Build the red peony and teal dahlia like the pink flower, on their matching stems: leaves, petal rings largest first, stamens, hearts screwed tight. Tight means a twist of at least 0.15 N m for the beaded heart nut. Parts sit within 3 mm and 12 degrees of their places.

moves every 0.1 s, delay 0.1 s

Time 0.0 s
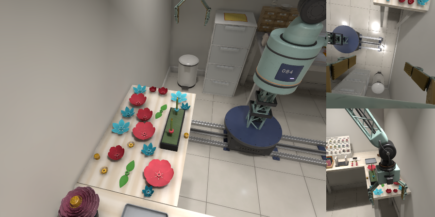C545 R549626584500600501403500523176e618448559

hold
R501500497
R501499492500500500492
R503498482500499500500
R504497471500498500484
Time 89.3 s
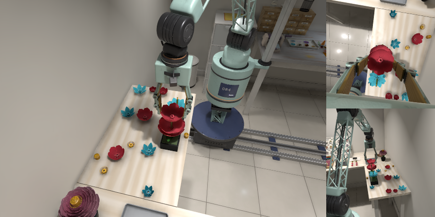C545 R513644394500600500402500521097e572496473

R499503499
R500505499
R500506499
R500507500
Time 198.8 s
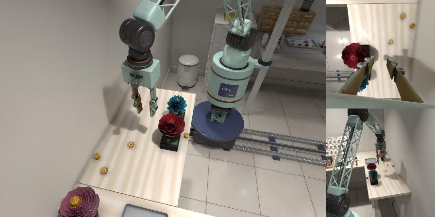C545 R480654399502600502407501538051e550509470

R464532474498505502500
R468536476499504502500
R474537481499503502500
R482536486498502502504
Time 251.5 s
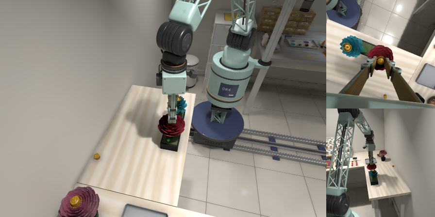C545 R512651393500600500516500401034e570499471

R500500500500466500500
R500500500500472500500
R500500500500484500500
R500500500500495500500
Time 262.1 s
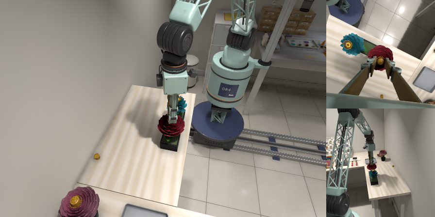C545 R512651392499600500524500403034e570499471

R500499501500466500500
R500500500500473500500
R500500500500484500500
hold
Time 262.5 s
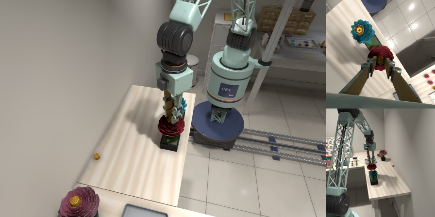C545 R512651392500600500561500421034e570499471

hold
hold
R500500500500500500486
hold
hold
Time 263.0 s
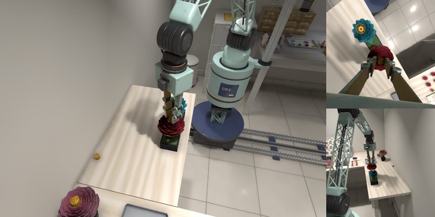C545 R512651392500600500561500421033e570499471

hold
hold
hold
R500500500500500500495
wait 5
R500500500500511500500
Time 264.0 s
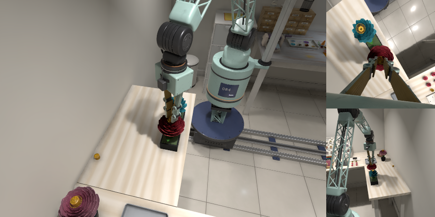C545 R512651392500600500561500421024e570498471

R500500500500523500500
R500500500500532500500
R500500500500537500500
R500500500500540500500
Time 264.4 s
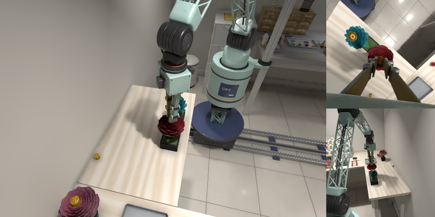C545 R512651392499600500520500402024e570498471

R500501500500540500500
R500501500500539500500
R500501500500540500500
R500501501500540500500
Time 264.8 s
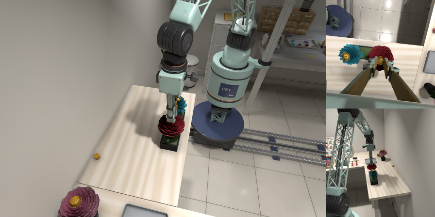C545 R512651393499600500460500408024e570499471

R500501501500540500500
R500501501500540500500
R500501501500539500500
R500500501500539500500
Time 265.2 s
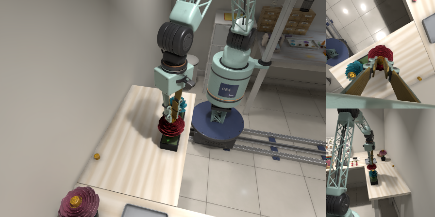C545 R512651393499600500415500448024e570498471

R500500501500540500500
R500500501500540500500
R500500501500540499500
R500500501500540499500
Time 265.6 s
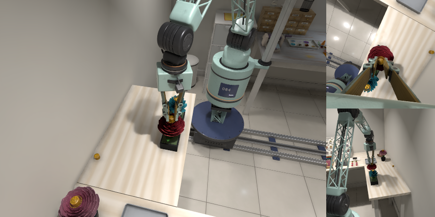C545 R512651393500600500400500507024e570498471

R500500501501539500500
R501500501501539500500
R501500501500540500500
R501500501500540500500
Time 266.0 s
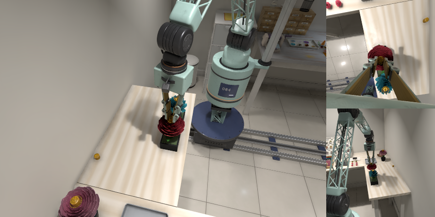C545 R513651393500600500423500563024e570498471

R501500501500540499500
R501500501500539499500
R501500501500539499500
R501500501500540499500
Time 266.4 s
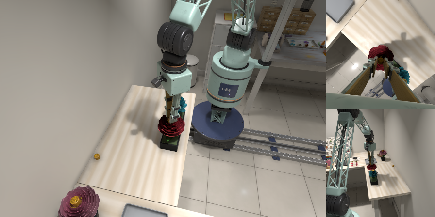C545 R513651393500600500473500596024e570499471

R500500501500540500500
R501500501500540500500
R500500501500540500500
R500500501500539499500
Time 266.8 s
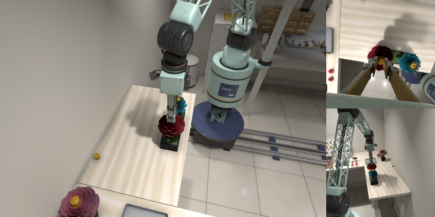C545 R513651393500600500534500594024e570499471

R500499500500539500500
R500499500500540500500
R500499500500540500500
R500499500500540500500
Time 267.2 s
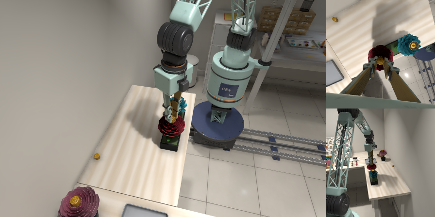C545 R513651392500600500582500558024e570499471

R500499500500540500500
R500499500500539500500
R500499500499538500500
R500499500499533500500
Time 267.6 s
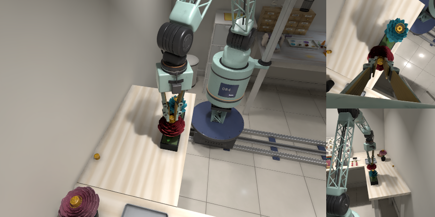C545 R513651392500600499600500501024e570499471

R500499500500524500500
R500499499501512500500
R500499499500504500500
hold
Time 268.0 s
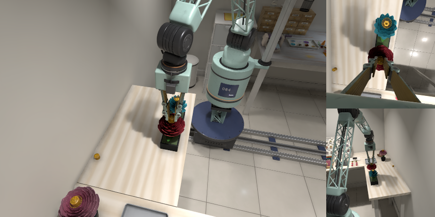C545 R513651392500600500598500478024e570499470

hold
R500499500500499500514
R500499500500499500510
R500499500500500500500
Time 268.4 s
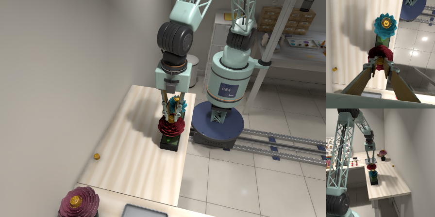C545 R513651392500600499598500479032e570498471

R500500500
hold
hold
R500500500500496500500
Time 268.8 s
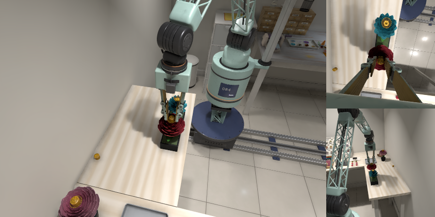C545 R513651392500600499598500479034e570498471

R500500500500487500500
R500500500500476500500
R500500500500467500500
R500501500500462500500
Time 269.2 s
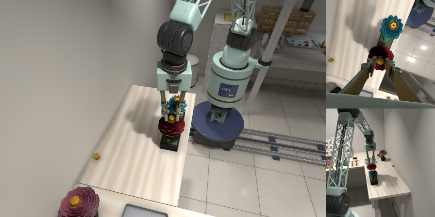C545 R513651392500600499599500512034e570498471

R500501500500460500500
R500500500500460500500
R500499500500461500500
R500500500500461500500
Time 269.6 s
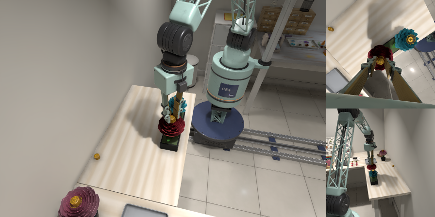C545 R513651392500600499574500567034e570498471

R500500500500460500500
R500500501500460500500
R500500501500461500500
R500500500500461500500
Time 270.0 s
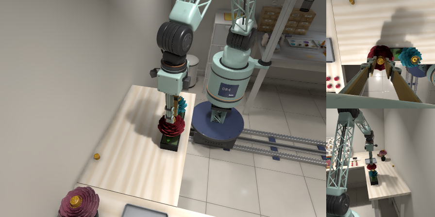C545 R513651393501600499522500597034e570498471

R500500499500460500500
R500500500500460501500
R500500500500460501500
R500500500500460500500
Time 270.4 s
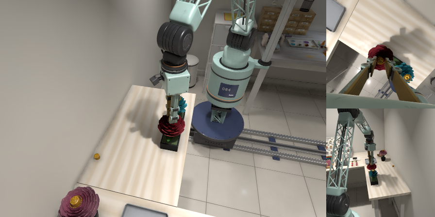C545 R513651394500600500462500592034e570498471

R499500500500460500500
R499500500500461500500
R500500500500461500500
R500500500500461500500
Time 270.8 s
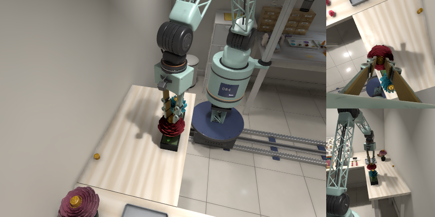C545 R513651394500600500416500554034e570498471

R501500500500460500500
R500499500500460500500
R500500500500461501500
R500500500500461501500
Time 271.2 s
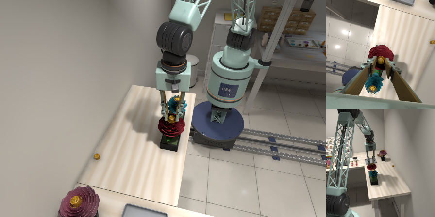C545 R512651394500600500400500495034e570498471

R501500500500460500500
R500500500501460500500
R499500500500460500500
R500500499500460500500
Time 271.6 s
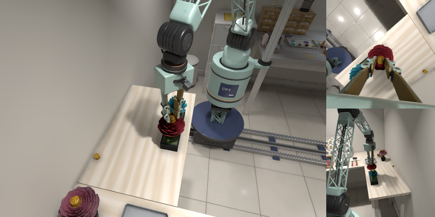C545 R512651393500600500421500438034e570498471

R500500500500461500500
R501500500500461500500
R500500501500460500500
R500500500500460500500
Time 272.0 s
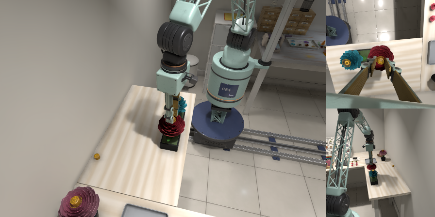C545 R512651393499600500471500404034e570498471

R500500500500461500500
R500501500500461500500
R500500500500460500500
R500500500500463500500
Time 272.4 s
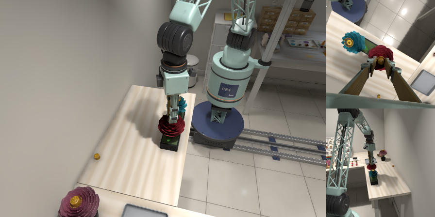C545 R512651392499600500531500405034e570499471

R500500500500469500500
R500500500500478500500
R500500500500490500500
R500500500500498500500
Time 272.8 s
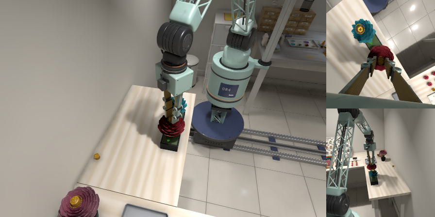C545 R512651392499600500561500421034e570499471

hold
hold
R500500500500500500486
hold
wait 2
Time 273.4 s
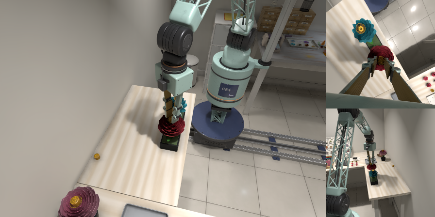C545 R512651392499600500561500421024e570499471

hold
hold
R500500500500500500495
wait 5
R500500501500511500500
R500500501500523500500
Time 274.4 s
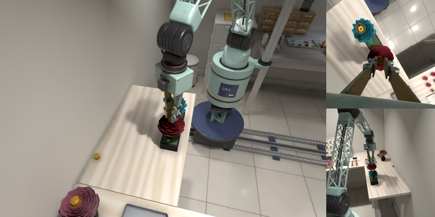C545 R512651392499600500556500417024e570499471

R500500501500532500500
R500500500500538500500
R500500500500540500500
R500500500500540500500
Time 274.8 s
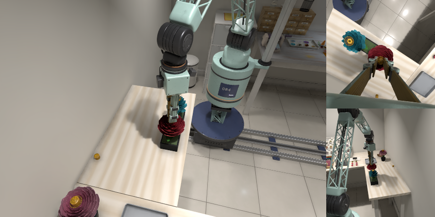C545 R512651393499600500505500400024e570499471

R500500500500540500500
R500500500500540500500
R500500500500540500500
R500500501500540500500
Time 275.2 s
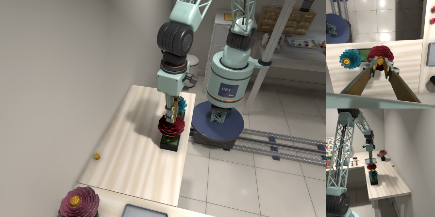C545 R512651393499600500446500416024e570499470

R500500501500540500500
R500500501500539500500
R500500501500539500500
R500500501500540500500
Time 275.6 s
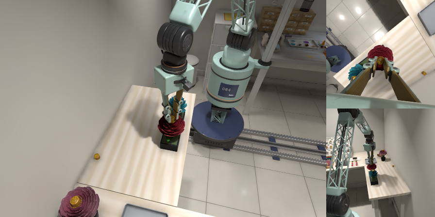C545 R512651393500600500408500462024e570499471

R500500501500540500500
R500500501500540500500
R500499500500539500500
R500499500500539500500
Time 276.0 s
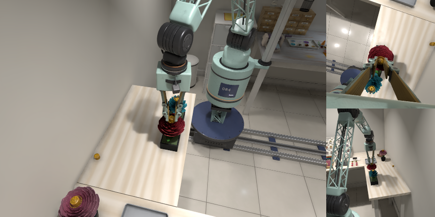C545 R512651394500600500402500522024e570499471

R501499501500540500500
R501499501500540500500
R501499501500540499500
R501499501500540499500
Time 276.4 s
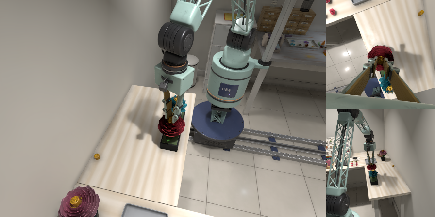C545 R513651393500600500433500574024e570498471

R500499501500540499500
R500499501500539499500
R500499501500540500500
R500499501500540500500
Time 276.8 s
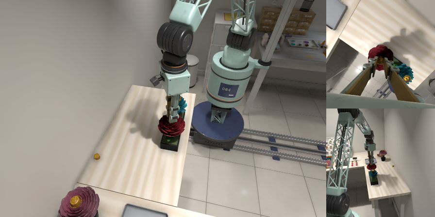C545 R513651393501600500488500599024e570499471

R500499501500539500500
R500499500500540499500
R500499500500540500500
R500499500500540500500
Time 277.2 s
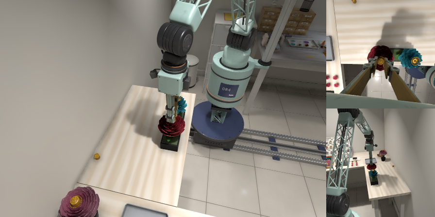C545 R513651392501600499548500588024e570499471

R500499500500539500500
R500499500500539500500
R500499500500540500500
R499499500500540500500
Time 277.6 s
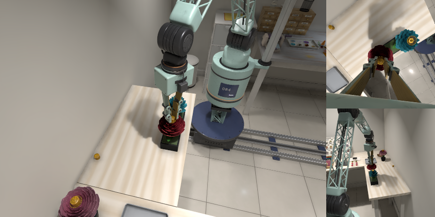C545 R513651392500600500589500545024e570499470

R499499500500540500500
R499499500499538500500
R500499500499532500500
R500499500500525500500
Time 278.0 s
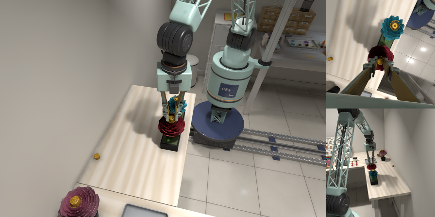C545 R513651392500600499600500490024e570498471

R500499499500513500500
R499499499500504500500
hold
hold
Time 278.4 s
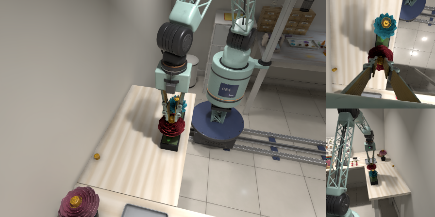C545 R513651392500600499598500478024e570499471

R500499500500499501515
R500499500500499501510
hold
R499500500500500500500
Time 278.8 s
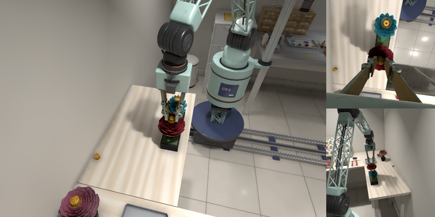C545 R513651392499600499598500479035e570498471

hold
R500500500
R501500500500496500500
R501500500500487500500
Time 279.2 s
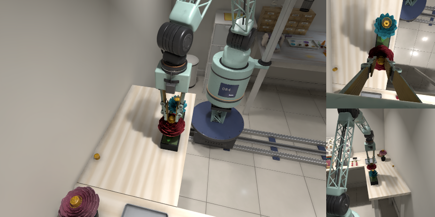C545 R513651392500600499598500481034e570499471

R500500500500476500500
R500500500500467500500
R500500500500462500500
R500500500500460500500
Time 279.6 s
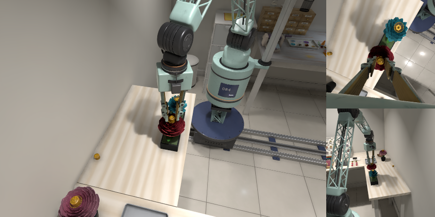C545 R513651392500600499596500527034e570499471

R500500500500460500500
R500500500500461500500
R500500500500461500500
R500500500500460500500
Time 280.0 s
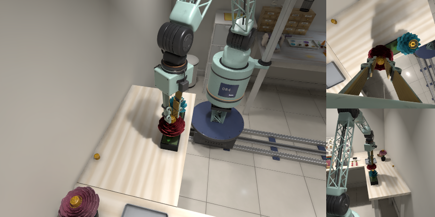C545 R513651392500600499564500577034e570498471

R500500500500460500500
R500500500500460500500
R500500500500460500500
R500500500500460500500
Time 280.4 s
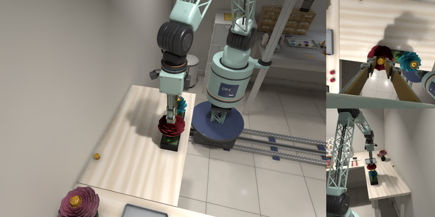C545 R514651393501600499507500600034e570498471

R500500500500461500500
R499500500500461500500
R499500500500460500500
R500500500500460501500
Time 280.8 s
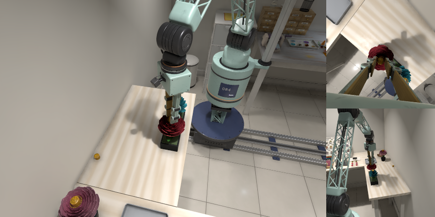C545 R513651393501600500448501586034e570499471

R500500500500460501500
R500500500500460500500
R500500500500461500500
R500500500500461500500
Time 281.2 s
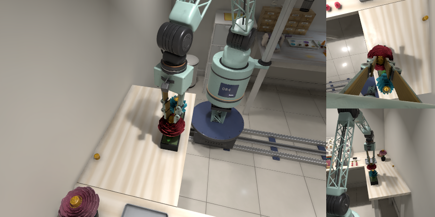C545 R513651394500600500408500540034e570499471

R500499500500460500500
R500500500500460500500
R500500500500461500500
R500500500500461501500
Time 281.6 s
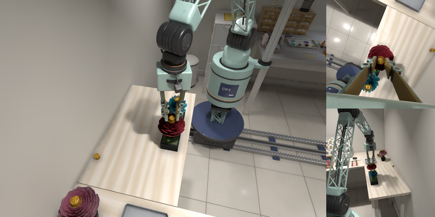C545 R512651394500600500402500480034e570499471

R500500500500460501500
R501500500500460500500
R500500499500460500500
R500500499500461500500
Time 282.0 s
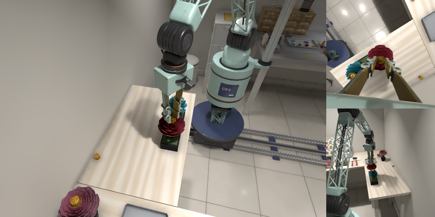C545 R512651393500600500432500427034e570499471

R500500500500461500500
R500501500500460500500
R500500501500460500500
R500500500500461500500
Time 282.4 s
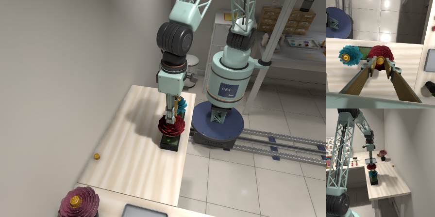C545 R512651393500600500486500401034e570499471

R500500500500461500500
R500500500500460501500
R500500500500463501500
R500499500500469500500
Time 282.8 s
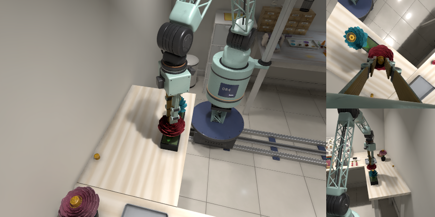C545 R512651392499600500544500410034e570498471

R499500500500478500500
R500500500500490500500
R500500500
R500500500500500500500
